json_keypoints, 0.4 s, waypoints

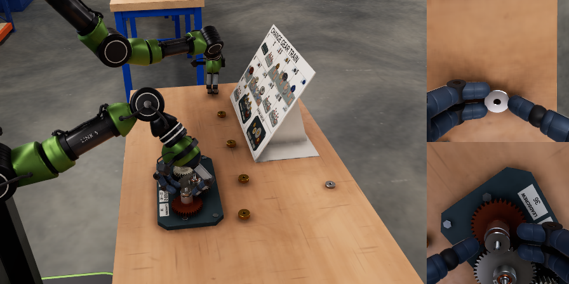R 469 -161 60, 3 -4 -100, -89 45 -4, 37, tips 0 -27 129, 12 27 130, -12 27 130. L 606 514 0, 0 0 -100, 24 97 0, 18, tips 0 18 128, 12 -16 131, -12 -17 131. Base. Camera 469 -949 698, 7 84 -53, 99 -10 -2
{"right": {"points": [465.5, -157.1, 180.3, 494.1, -174.3, 61.5, 443.3, -148.5, 59.2], "thumb": [0.0, -27.5, 129.2], "index": [11.5, 26.7, 130.3], "middle": [-11.5, 26.6, 130.1]}, "left": {"points": [605.9, 513.5, 119.7, 610.5, 532.1, -0.2, 601.6, 495.2, -0.3], "thumb": [0.0, 18.4, 128.4], "index": [11.5, -16.3, 130.6], "middle": [-11.5, -17.2, 130.7]}, "base": [0.0, 0.0, 0.000]}

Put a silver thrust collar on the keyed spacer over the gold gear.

{"right": {"points": [465.5, -155.9, 202.8, 494.3, -173.2, 84.0, 443.1, -147.2, 81.7], "thumb": [0.0, -28.0, 129.2], "index": [11.5, 27.0, 130.1], "middle": [-11.5, 26.7, 130.0]}, "left": {"points": [605.2, 513.2, 123.5, 607.9, 524.5, 3.5, 602.3, 501.7, 3.5], "thumb": [0.0, 15.2, 126.9], "index": [11.5, -13.3, 129.4], "middle": [-11.5, -14.2, 129.4]}}
